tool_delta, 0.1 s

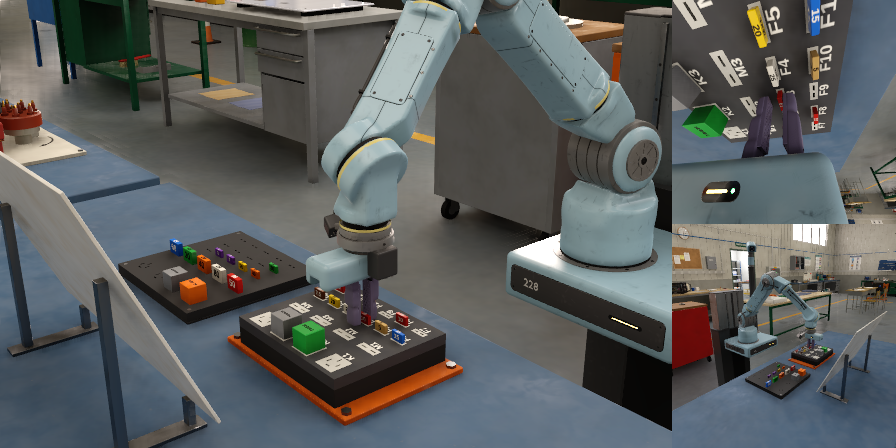R 28 475 968, 0 100 0, 80 0 61, 14. Base. Camera 537, -1 35 94, 100 2 0

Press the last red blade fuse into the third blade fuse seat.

R500500492500500500500 B500500500
